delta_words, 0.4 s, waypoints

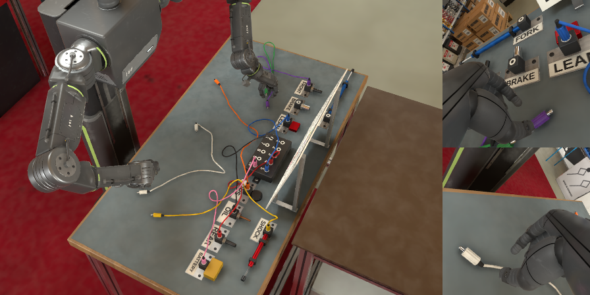R -278 1309 916, 8 100 1, -12 0 99, 11, tips 13 23 105, 13 56 105, 5 36 62, -8 34 55, -18 33 50. L 140 1328 1315, 0 100 1, -100 0 -1, 13, tips 13 -22 105, 13 -57 105, 5 -37 62, -9 -34 55, -17 -33 50. Base. Camera 1381, -2 78 63, 100 3 0

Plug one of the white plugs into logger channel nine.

R left 24 down 27 near 6 tipnear 1 ccw 2 tipleft 4 open 1t500500500i500500500m500500500r500500500l500500499 L right 1 down 1 open 1t500500500i499500500m500500499r500500500l500500500 B500500500
